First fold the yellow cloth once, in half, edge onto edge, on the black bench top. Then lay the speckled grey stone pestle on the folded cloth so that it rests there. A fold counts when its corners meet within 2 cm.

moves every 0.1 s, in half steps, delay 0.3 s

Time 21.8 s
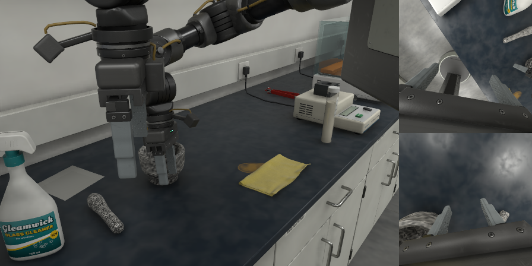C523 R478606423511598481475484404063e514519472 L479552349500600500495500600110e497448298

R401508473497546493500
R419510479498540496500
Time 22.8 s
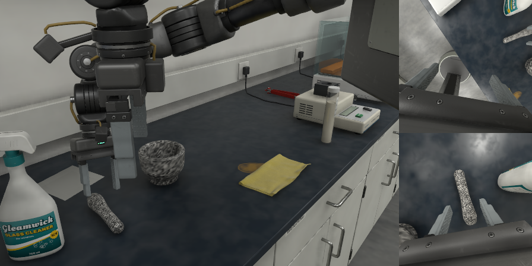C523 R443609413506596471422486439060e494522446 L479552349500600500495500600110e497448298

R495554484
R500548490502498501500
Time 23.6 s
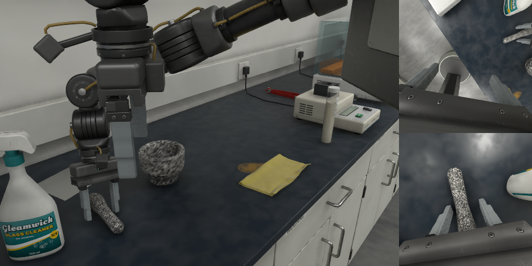C523 R442623410507596471424486437050e491528433 L479552349500600500495500600110e497448298

hold
hold
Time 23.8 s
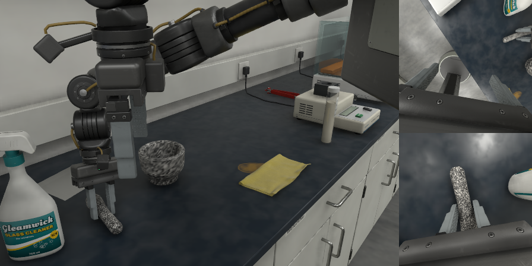C523 R442624410507596471424486437032e491529433 L479552349500600500495500600110e497448298

R500500500502500501468
hold
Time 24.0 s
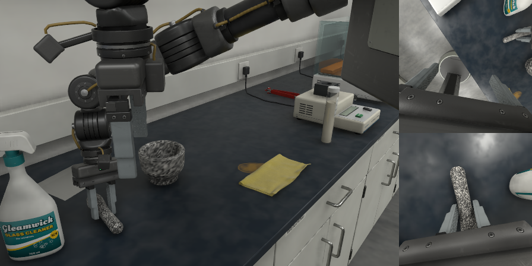C523 R443624410507596471424486437032e492529434 L479552349500600500495500600110e497448298

hold
hold
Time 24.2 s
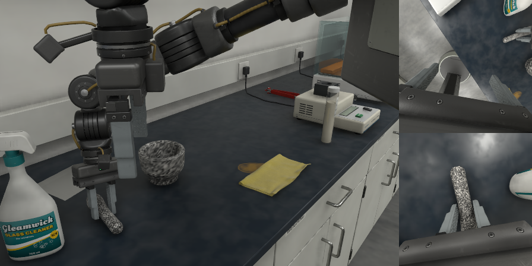C523 R443624410507596471424486437032e492529434 L479552349500600500495500600110e497448298

hold
hold
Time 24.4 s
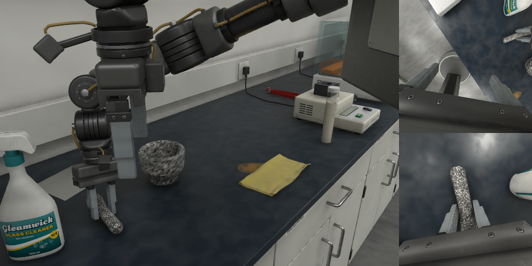C523 R443624410506596472424486437030e492529435 L479552349500600500495500600110e497448298

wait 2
R502482501
R504462501
R514440505
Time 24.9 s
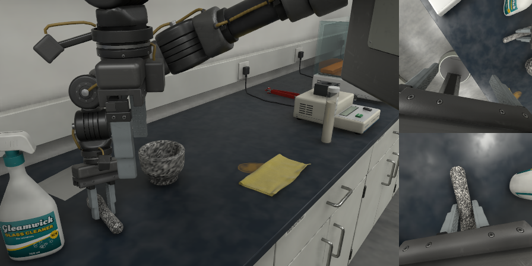C523 R443624410506596472424486437029e492529435 L479552349500600500495500600110e497448298

R531428512e526470580
R560434523500488500500e539472593
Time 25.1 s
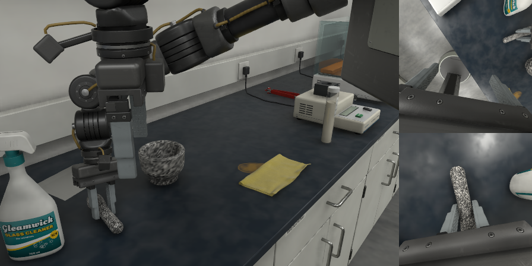C523 R443623410506596472424487437029e492529436 L479552349500600500495500600110e497448298

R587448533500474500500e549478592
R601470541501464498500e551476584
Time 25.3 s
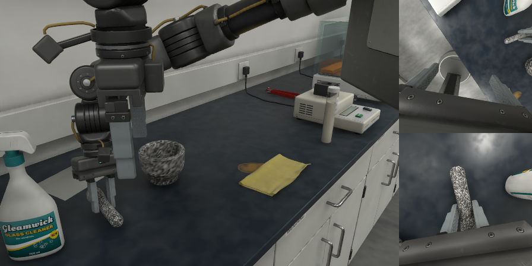C523 R444617411506596472424487437029e494527441 L479552349500600500495500600110e497448298

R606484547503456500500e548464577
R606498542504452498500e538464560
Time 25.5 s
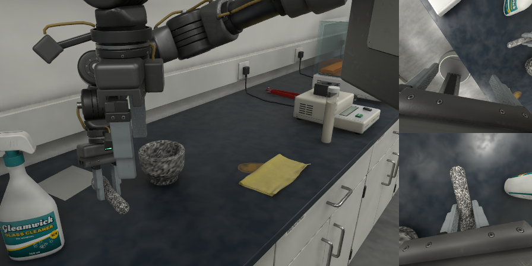C523 R449610413506596473426487435029e498524451 L479552349500600500495500600110e497448298

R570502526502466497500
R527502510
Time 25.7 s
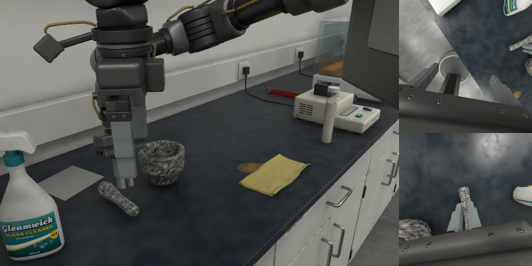C523 R459607417509596474434487426004e503521460 L479552349500600500495500600110e497448298

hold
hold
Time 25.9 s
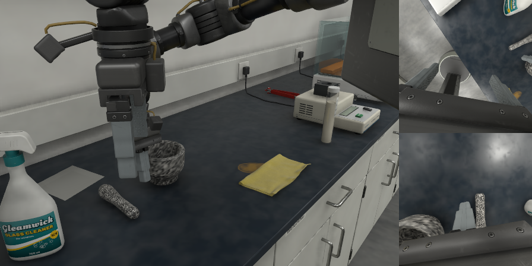C523 R470606422513597478447488416000e508518467 L479552349500600500495500600110e497448298

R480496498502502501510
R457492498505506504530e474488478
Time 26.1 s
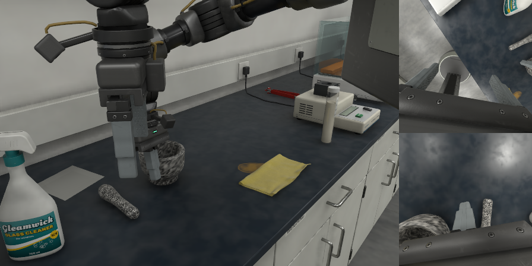C523 R473606423515597479452489413000e509517468 L479552349500600500495500600110e496448298

R434494499513514507500e461486465
R421500500519522508540
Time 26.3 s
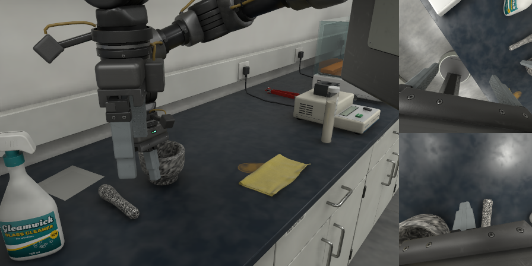C523 R473606423516597479452489413000e509517468 L479552349500600500495500600110e497448298

R420510499522526511532
R426518501522528514530
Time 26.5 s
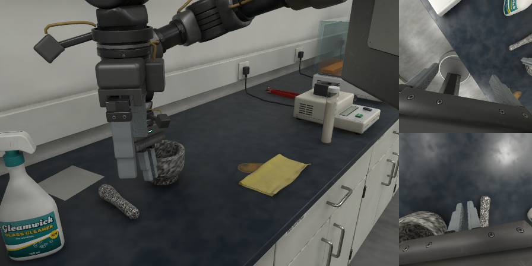C523 R469606423514597480451489413018e506516466 L479552349500600500495500600110e497448298

R444524502521526512500
R462520502517522510500
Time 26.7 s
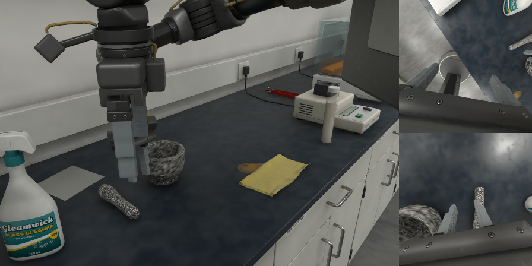C523 R461606423510598485445493417044e502515462 L479552349500600500495500600110e497448298

R479514502513512507500
R492504501505504504500
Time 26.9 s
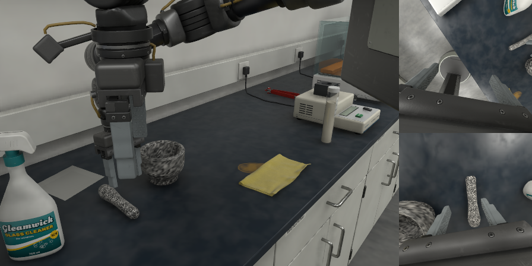C523 R453607423505600492437497422073e498516456 L479552349500600500495500600110e497448298

hold
hold
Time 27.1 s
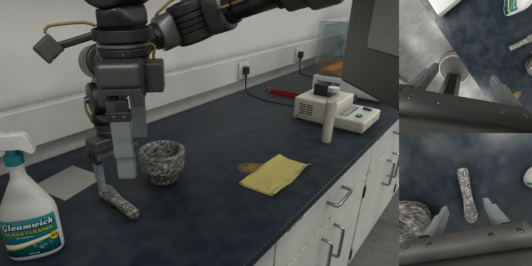C523 R449610423501600498431499427074e496517452 L479552349500600500495500600110e497448298

R500520500
R498540499
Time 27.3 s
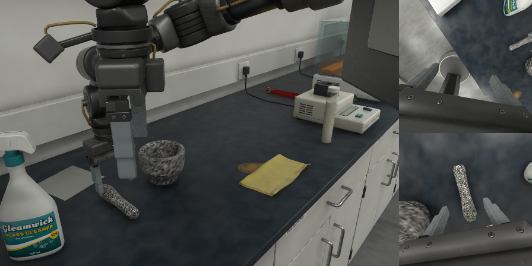C523 R448610423500600500430500429074e495517451 L479552349500600500495500600110e497448298

R498554499
R498554499
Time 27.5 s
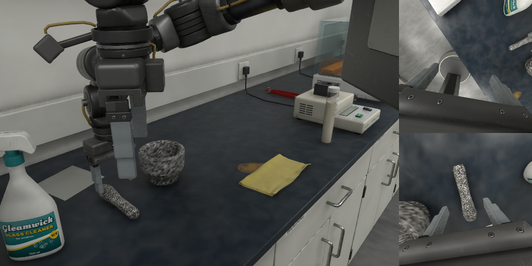C523 R448610423500600500430500429074e495517452 L479552349500600500495500600110e497448298

R498546499
R500532500
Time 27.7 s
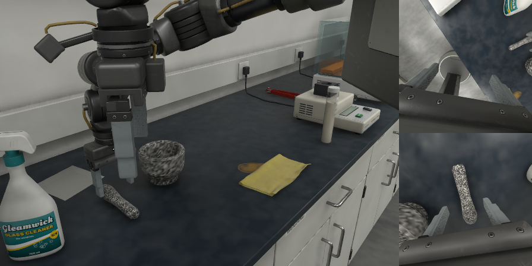C523 R448614423500600500430500429074e495520450 L479552349500600500495500600110e497448298

R500516500
hold
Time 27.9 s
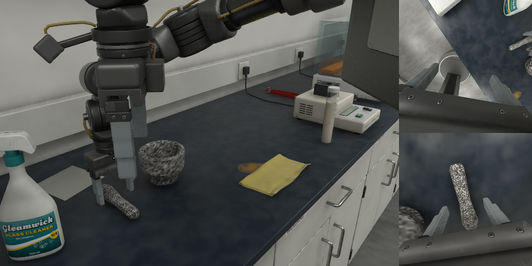C523 R447620423500600500430500429074e495523448 L479552349500600500495500600110e497448298

hold
R500500500500500500460
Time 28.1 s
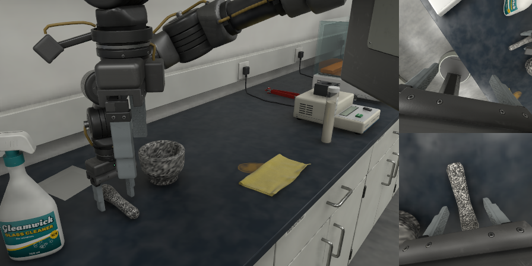C523 R447623423500600500430500429074e495525446 L479552349500600500495500600110e497448298

R500500500500500500460
R500500500500500500460
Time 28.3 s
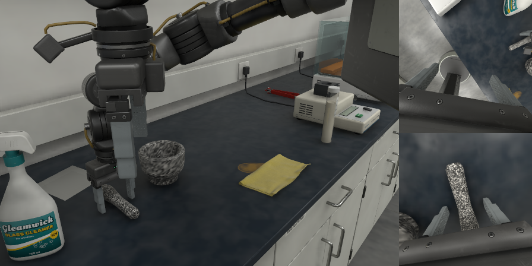C523 R447624423500600500430500429074e495525446 L479552349500600500495500600110e497448298

hold
R502498501500500500460
R501498498500500500460
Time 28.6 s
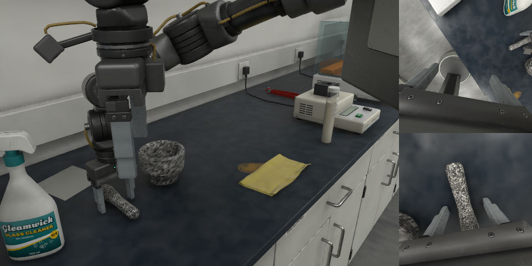C523 R447624423500600500430500429066e495525446 L479552349500600500495500600110e497448298

R501498498500500500470
hold
